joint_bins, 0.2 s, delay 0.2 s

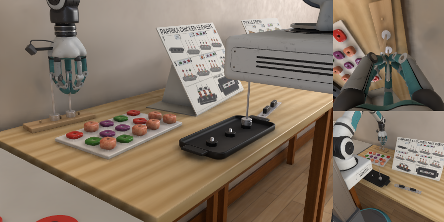R joints -16 54 73 0 53 87, 692 182 100, 0 0 -100, 32 -95 0, 13, tips 0 -14 147, 13 -4 147, 9 12 146, -9 12 146, -15 -5 147. Torso joints 780. Base. Camera -168 785 334, 61 -74 -29, -77 -64 0

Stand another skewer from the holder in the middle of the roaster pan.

128 128 128 128 128 128 1 128 130 126 123 129 124 126 125 125 130 125 125 131 129 125 128 128 128 128
